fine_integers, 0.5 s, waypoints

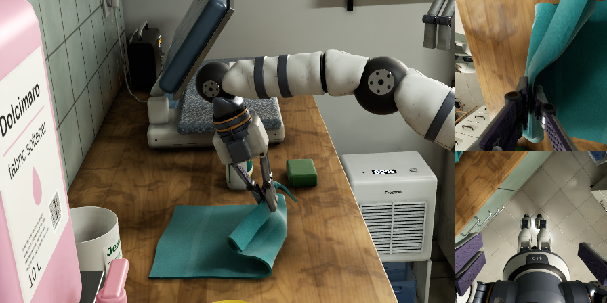R 280 28 1205, 0 0 -100, 0 -100 0, 120. L 439 368 968, -27 -20 -94, 75 57 -34, 6. Camera -240 1114 1491, 66 -64 -39, -71 -70 -5
27955,2839,120549,31401,32,30,11996,43870,36823,96807,-13143,-26390,4600,583

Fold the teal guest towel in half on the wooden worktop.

27992,2806,120527,31389,31,-9,12000,48257,40136,96250,-13842,-27740,1325,0
